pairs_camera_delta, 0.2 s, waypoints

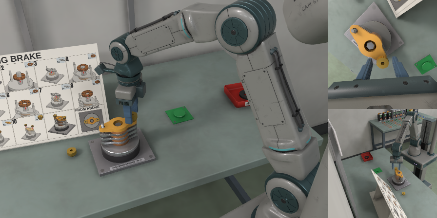R -98 15 1070, 1 79 61, 23 -60 77, 48. Camera 1657, -1 -79 -61

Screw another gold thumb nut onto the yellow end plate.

position x=-9 y=-16 z=-15 rotation rx=-0.3 ry=-22.9 rz=-17.7
